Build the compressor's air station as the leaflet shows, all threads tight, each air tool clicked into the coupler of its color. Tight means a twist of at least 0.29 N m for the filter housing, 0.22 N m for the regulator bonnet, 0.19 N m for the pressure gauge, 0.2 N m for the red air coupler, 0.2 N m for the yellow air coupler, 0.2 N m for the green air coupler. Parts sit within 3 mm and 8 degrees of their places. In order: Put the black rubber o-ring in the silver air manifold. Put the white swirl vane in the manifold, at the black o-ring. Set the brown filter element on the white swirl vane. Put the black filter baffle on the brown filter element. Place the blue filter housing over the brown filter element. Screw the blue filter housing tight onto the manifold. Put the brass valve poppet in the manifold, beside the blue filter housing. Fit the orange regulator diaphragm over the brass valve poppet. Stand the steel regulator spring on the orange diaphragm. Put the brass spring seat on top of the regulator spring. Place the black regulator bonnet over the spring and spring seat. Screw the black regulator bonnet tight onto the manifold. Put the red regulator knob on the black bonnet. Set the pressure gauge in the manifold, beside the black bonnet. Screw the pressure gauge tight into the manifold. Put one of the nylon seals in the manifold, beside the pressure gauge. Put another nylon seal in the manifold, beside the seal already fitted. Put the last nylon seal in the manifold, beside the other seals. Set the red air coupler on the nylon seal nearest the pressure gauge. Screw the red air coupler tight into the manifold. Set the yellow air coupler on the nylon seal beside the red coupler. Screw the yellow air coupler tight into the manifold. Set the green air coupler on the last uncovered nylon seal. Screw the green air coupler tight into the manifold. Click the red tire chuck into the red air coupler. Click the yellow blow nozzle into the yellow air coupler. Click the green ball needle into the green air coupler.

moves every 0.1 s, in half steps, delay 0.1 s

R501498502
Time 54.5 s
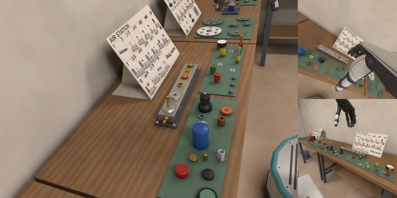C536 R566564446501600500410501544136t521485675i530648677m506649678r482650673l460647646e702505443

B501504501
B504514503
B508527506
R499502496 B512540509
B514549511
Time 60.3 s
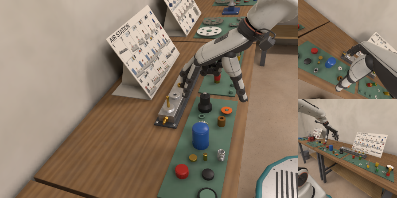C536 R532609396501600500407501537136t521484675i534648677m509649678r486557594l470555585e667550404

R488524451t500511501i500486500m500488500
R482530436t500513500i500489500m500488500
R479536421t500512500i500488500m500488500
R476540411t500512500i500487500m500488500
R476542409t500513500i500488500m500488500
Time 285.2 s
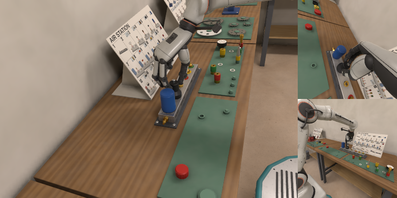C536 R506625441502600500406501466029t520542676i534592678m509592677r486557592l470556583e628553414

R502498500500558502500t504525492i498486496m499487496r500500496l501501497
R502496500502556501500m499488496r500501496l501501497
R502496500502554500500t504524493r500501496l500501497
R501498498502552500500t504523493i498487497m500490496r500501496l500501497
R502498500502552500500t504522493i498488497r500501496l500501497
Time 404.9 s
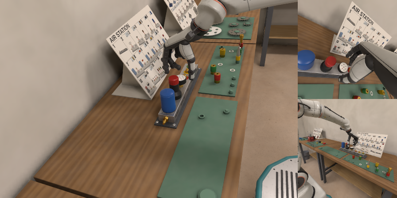C536 R512624459501600499425501567075t521506679i529631680m508574650r486558593l469555585e638550407

Rt500483496i494511497m501494474
Rt500491498i496503499m501498491
Rt500497499m501500495
hold
Rt500503501i500498501
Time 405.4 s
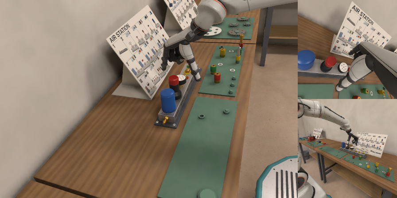C536 R512624459501600499425501567100t522484675i522648676m509561607r486558593l469555585e638550407

R502488501t500508502i500493502
R507474502500498500500t500512501i500489501
R521472511500494500500t500512500i500488500
R538482520500492500500t500510500i500489500
R557492531500486500500t499511500i499488500
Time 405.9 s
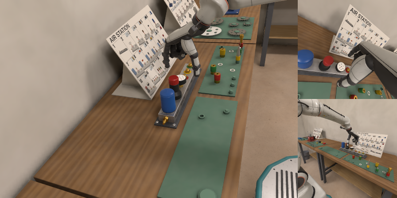C536 R515620461501600500423501564078t522498677i522634678m509562606r486558593l469555585e640549406

R573496540500482500500t500513500i500487500
R584500548500480500500t500511500i500488500
R588502551500480498500t500510500i500488497
R591502552500480498500t500509499i500488490
R590502550500478498500t500509495i501488483
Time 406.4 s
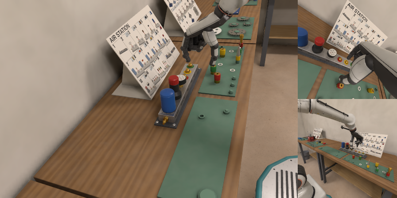C536 R536620472501600500413501550051t521515677i521613676m509562606r486558593l469555585e652548402

R590502548500478498500t500509489i502489483
R592502550500478498500t501509483i502490489
R588502549500478498500t500504491i501492496
R586504549500480498500t501505489i500497499
R579518547500482498500t501509494i500497500
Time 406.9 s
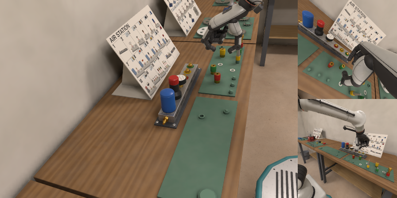C536 R560621486500600500405500531029t522529661i524596657m509562606r486558593l469555585e656549398

R567534539499484496500t499501500i500498499
R547554526499488496500t500501502i501496498m500500497r500500498l501501498
R526568514499492496500t501500498i500499500m499500500r500500501l501500500
R510574506t502503496m500500501
R504572501l500500501
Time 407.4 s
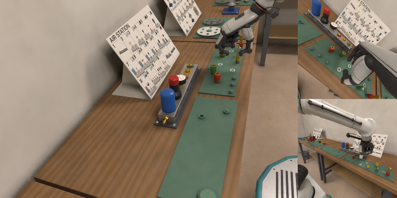C536 R573633493500600500402500519022t523534656i524593656m508562604r486557593l470555584e653548401

R502560500t501505499
R502542500t500503499i500498499m500500499r500500499l500500499
R500522498t500502500i500501500m500501500r500499500l501500500
Rt500501500i500501500
Ri500501500m500500501
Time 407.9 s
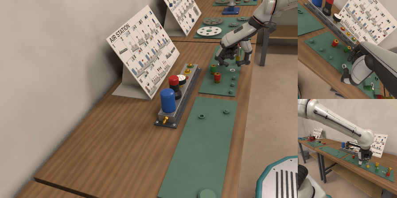C536 R573646493501600500402501520018t524538654i524594656m509562605r486557594l470555584e651548405

hold
R502498500
hold
R500504500
R500514500
R502522500
R502524500
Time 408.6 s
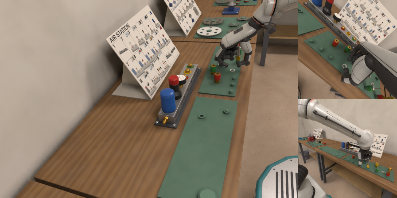C536 R573647493501600500402501520018t524539654i524594656m509562606r486557594l470555585e651548405

R500518500
hold
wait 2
Ri500500501
R501500498
R500500498
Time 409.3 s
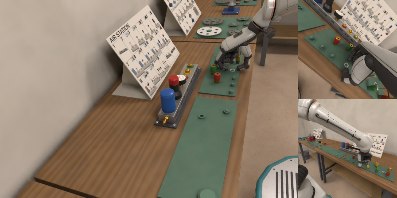C536 R573650493501600500402501520017t524539654i524594656m509562606r486557594l470555585e650548406

hold
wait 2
Rt500504500i500496500
Rt500505500i500495500
hold
Ri501495500
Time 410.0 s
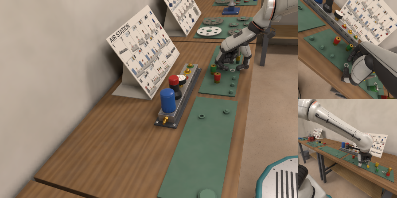C536 R573650493501600500402501520013t524542654i525591656m509562606r486557594l470555585e650548406

Rt500502500i501495500
hold
Rt500503500i500496500
Rt500503500i500496500
Rt500504500i500496500
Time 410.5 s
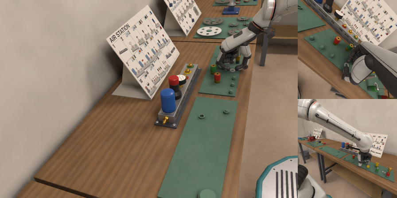C536 R573651493501600500402501520006t524546655i526585656m509562605r486557594l470555585e650548406

Rt500504500i500496501
Rt500501499i500499499m500500499r500501499l500500499
Rt501503498i501497498m500500496r500501496l500501497
Rt501505497i501496497m500499495r500500496l501500496
Rm500500495r500500496l501501496
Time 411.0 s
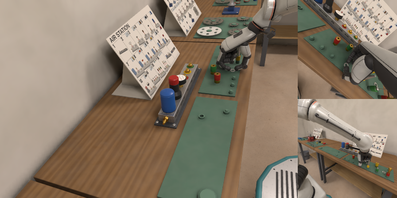C536 R573651493501600500402501520004t524547655i526583656m509562604r486557593l470556583e650548406

Rt500506498i500495498m500500495r500500496l501501496
Rm500500495r500500496
Rm500500496r500501496l500501497
Rm500500496r500501496l500500497
Rm500500496r499501496l500501497
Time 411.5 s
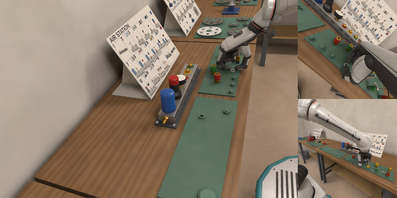C536 R573650493501600500402501520004t525547655i525583656m509561596r486557586l470557578e650548406

Rm500500496r499501496l500501497
hold
Rm500502498r500502498l500501498
hold
hold
Rm500501499r499502499
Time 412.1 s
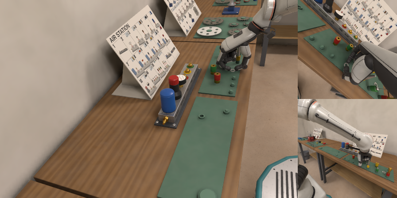C536 R573650493501600500402501520005t525547655i525583656m509564589r486561580l469559573e650548406

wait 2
R502494500
R502488500
R500480500
R500478500
R500478498
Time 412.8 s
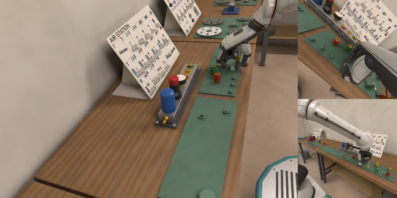C536 R573648493501600500402501520005t524547655i525583657m509564589r485561580l469559573e651548405

R500482498
R500490500
R500496500498500500500
hold
hold
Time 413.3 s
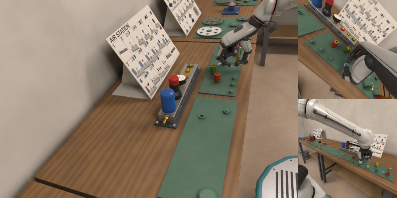C536 R573645493501600500402501520005t524547655i525583657m509564589r485561580l469559573e651548404

R500484500
R496468499
R480452493500502500500
R461448485500504500500
R437462478500506500500
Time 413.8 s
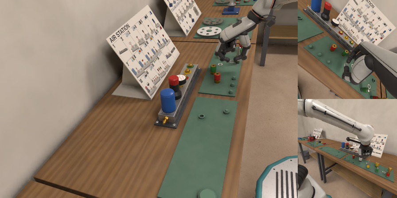C536 R570637492501600499402501521005t524547655i525583657m509564589r485561580l469559573e652548403

R417482473500508500500
R406496467500508500500
R401498466502508501500
R399500465500508502500
R397500465500510502500
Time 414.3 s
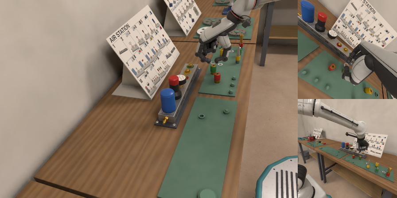C536 R546633484502600499404502528005t524547655i525583657m509564589r485561580l469559573e649548406

R399500467501510504500
R408498469501508504500
R422498474501506504500
R437502478501506504500
R462512487
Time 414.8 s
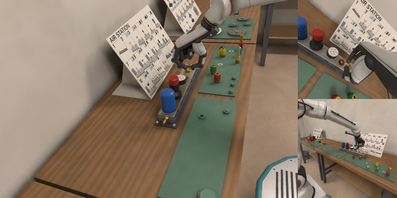C536 R522633476502600499406502535005t524548655i525583657m509564589r485561580l469559573e639550412

R482518492
R495514497
Rt500504498i501495498
Rt500502499i501496499m500500501
R502498501i501497499m500499504r500499502l501499502
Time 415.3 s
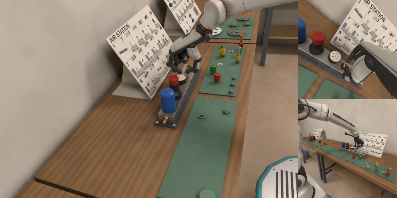C536 R517637475501600499407501536005t524547655i525583657m509564589r485561580l469559573e635551413

Rm500499505r500498504l501499503
Rm500499504l501499504
Rm500499503r500499503l501499503
hold
hold
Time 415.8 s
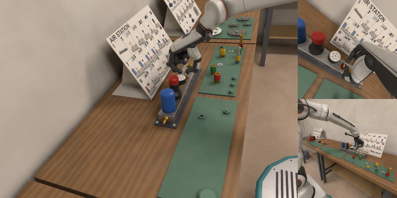C536 R517637475501600499407501536004t524547655i526583657m509562595r486559585l470557577e636551413

R504502499
R504506499
R502508501
R502510501
R502510500
R502508500
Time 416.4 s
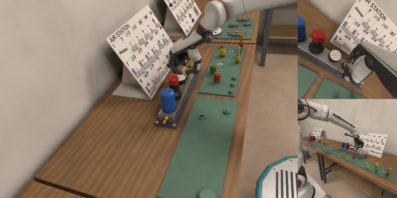C536 R518639475501600499407501536004t524547655i526583657m509562595r486559585l470557577e635551413

R502504500
hold
hold
Rt500502499i500498499
Rt500501500i500499500
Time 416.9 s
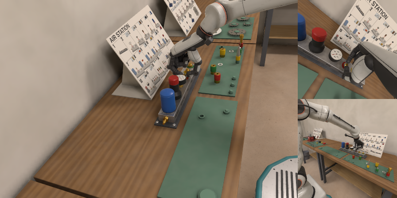C536 R518640475501600499407501536004t524547655i526583657m509562595r486559585l470557577e635551413

Rt500499500i500501500
Rt500498500i500502500
Rt500497500i500503500
Rt500494500i499508500m500500504r500500503l500499502
Rm500500507r500498504l500500504
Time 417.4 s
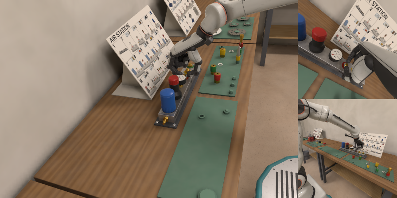C536 R518640475501600499407501536007t524545655i526585657m509562595r486559585l470557577e635551413

Rt500497500m500500507r500497505
Rm500500505r500498504l500500502
Rm500500503r500500503l500500502
Rr500501502
Rr500501502l501500502
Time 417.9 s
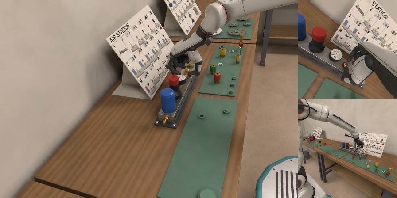C536 R518640475501600499407501536015t524541655i525592657m509562605r486557592l469557582e635551413

Rl501499501
Rl501499501
hold
Rl501499501
hold
R502492500
R502486500
R502480500
R501482498
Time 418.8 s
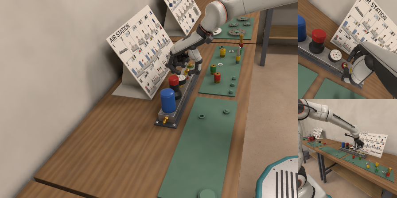C536 R518638475501600499407501536015t524541655i525592657m509562605r486557594l470555585e635551413

R501488498
hold
hold
R505484503t500499500i499502500
R512470507500502500500
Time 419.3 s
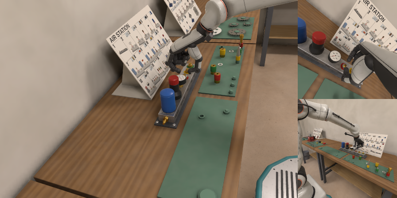C536 R518636475501600499407501536015t524541655i525592657m509562605r486557594l470555585e636551413

R528472520502504500500
R545486532500506500500t500499500
R563496547500506500500i500500499
R576500558500508500500
R583500564500510500500
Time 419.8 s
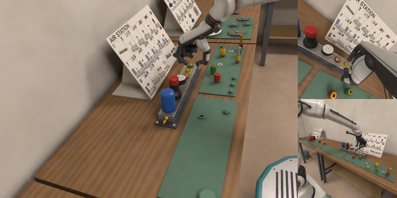C536 R529632483501600500409501540017t524539655i524593657m509562605r486557594l470555585e641550411

R586502566500510498500
R588502567501510498500
R588504565501510498500
R585508562500508498500
R575516556500508498500
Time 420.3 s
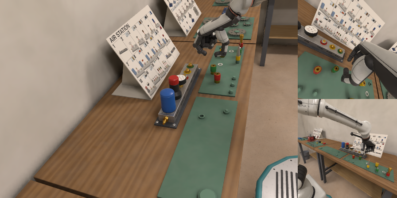C536 R552633501500600500413500549017t524539655i524593656m509562605r486557594l470555585e646549409

R557536542501506498500
R537552526501504498500
R520554514
R507542504
R500522498
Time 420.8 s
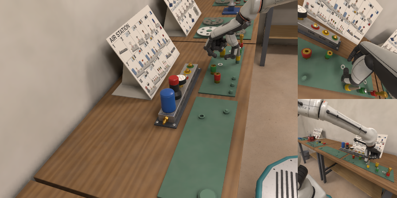C536 R564644510500600499415501552017t524539655i524593656m509562605r486557594l470555585e646549412

hold
hold
hold
hold
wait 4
R500510498
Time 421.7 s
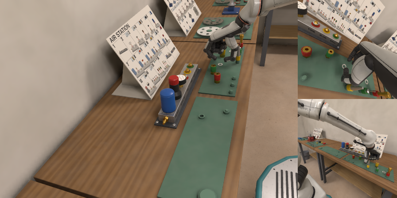C536 R563645510501600500415501552017t524539655i524593656m509562605r486557594l470555585e646549413

R501522496
R501524498
R502518500
R500510500
hold
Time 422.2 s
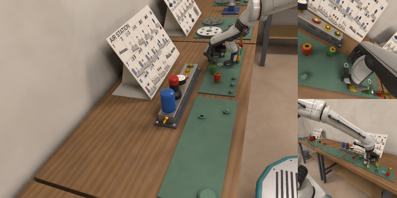C536 R563650510501600500415501552017t524539655i524593656m509562605r486557594l470555585e645549414

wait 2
Rt500505500i500496501
hold
Rt500505500i500495500
Ri501495500
Ri501495500
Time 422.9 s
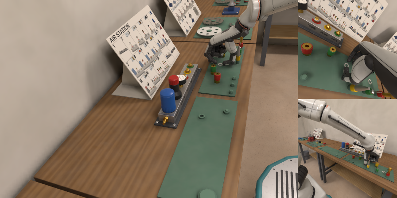C536 R563650509501600500415501552010t524544655i525590657m509562605r486557594l470555585e645549414

Rt500502500i500495500
Rt500503500i500495500
Rt500504500i500495500
Rt500504500i500495500
Rt500500499i500499499
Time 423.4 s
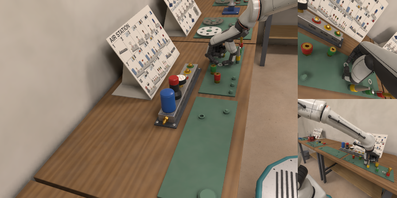C536 R563650509501600500415501552003t524547655i525583657m509562605r486557594l470555585e645549414

Rt501502498i501497498m500500499r500500499l500500499
Rt501505497i501495497m500500495r500500496l500500496
Rl501500496
Rt501506498m500500495r500500496l501501496
Rm500500496r500500496l501501496
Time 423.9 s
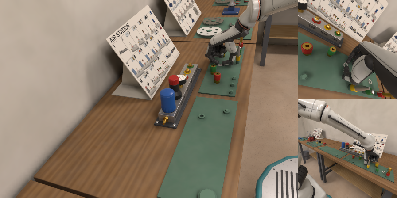C536 R563650509501600500415501552004t524547655i526582656m509562601r486557590l470555581e645549414

Rm500500496r500501496
Rm500500496r500501496l500501497
Ri501494498m500500496r500501496l500501497
Rm500500496r500501496l500501497
Rm500500496r500501496l500501497
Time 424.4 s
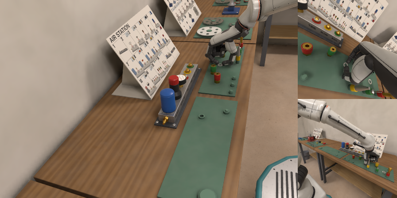C536 R563650509501600500415501552003t524547655i526582657m509562594r486557584l470557576e645549414

hold
Rm500502498r499502498l500501498
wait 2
Rt500506497r500502499
hold
R502498500
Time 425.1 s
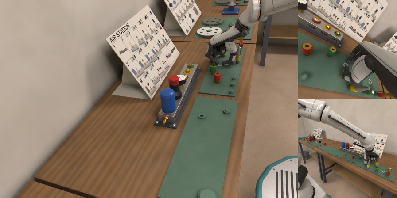C536 R563650509501600500415501552004t524547655i526582657m509564589r486560580l469559572e645549414

R502492500
R500486500
R500478500
R500476500
R502476500
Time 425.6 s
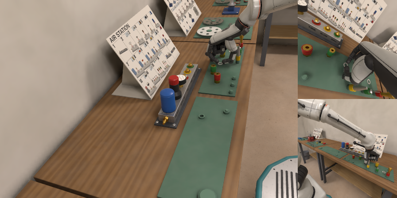C536 R563648509501600500415501552004t524547655i525582657m509564589r486561579l469559572e645549413

R502484500
R500492500
hold
hold
hold
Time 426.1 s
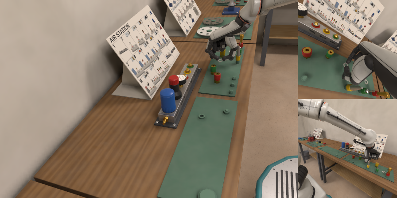C536 R563645510501600500415501552004t524547655i525582657m509564589r486561579l469559572e646549412

R500482500
R497466497
R483450490500498500500
R464450480500496500500
R441462467500492500500
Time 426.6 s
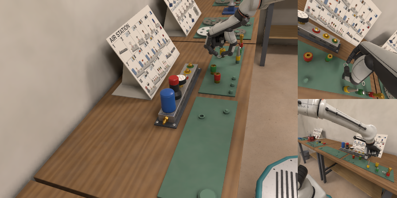C536 R561637508501600500414501551004t524547655i525582657m509564589r486561579l469559572e647549411

R424482457500490500500
R412496451500490500500
R405498447498488500500
R407498448498488500500
R414498451500490502500
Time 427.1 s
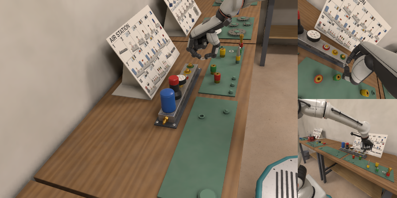C536 R538633496502600499410502543004t524547655i525582657m509564589r486561579l469559572e642550413

R426500458501492504500
R443500469501492504500
R464510480
R483518490499498502500
R495516497
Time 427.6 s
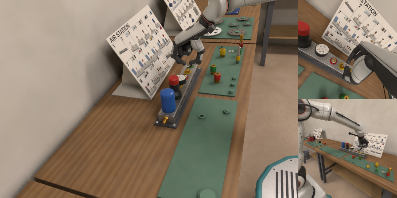C536 R522635487502600500407502537004t524547655i525582657m509564589r486561579l469559572e635551416

hold
hold
hold
hold
R504502499t501505498i501494496m500500499
R504506501
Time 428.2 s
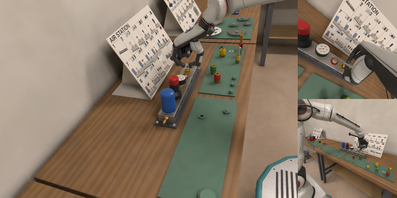C536 R522636487501600499407501537004t524547655i525582657m509564589r486561579l469559572e634551417

R502508501
R502510500
R502512500
R502510500
R502506500
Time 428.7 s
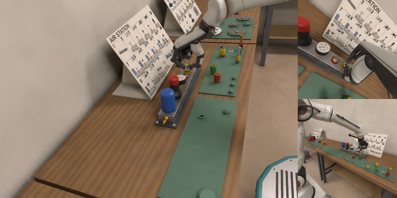C536 R522639487501600499407501537005t524547655i526582656m510564589r486561579l469559572e634552417

hold
hold
Rt501504499i501496498
Rt500501499i500498499
Rt500499500i500501500
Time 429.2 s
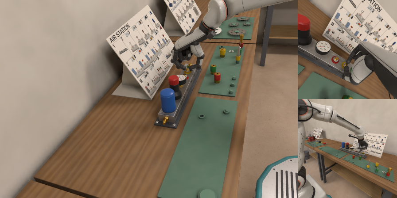C536 R522640487501600500407501537005t524547655i526582656m510564589r486561579l469559572e634552417

Rt500498500i500502500
Rt500497500i500503500
Rt500495500i499507500m500499505r500499502l500499502
Rt500495500i499508500m500497510r500497509l501497507
Rt500497500m499498512r500499507l501498505
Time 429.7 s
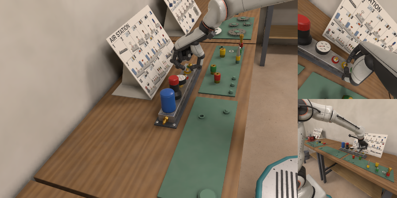C536 R522640487501600500407501537011t524543655i525587656m510563592r486560581l469558573e634552417

Rt500499500m499500509r500499504l501497505
Rm500501506r500497505l501499506
Rr500497505
Rm500500503r500499506l500501504
Rr500501502
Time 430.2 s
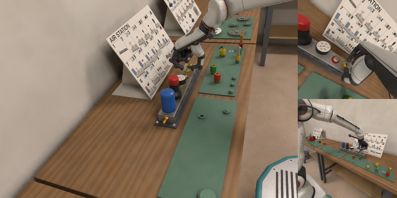C536 R522640487501600499407501537015t524541655i525592657m509562604r486556591l470555583e634552417

Rr500501502
hold
R502492500
R502484500
R502480500
R502482500
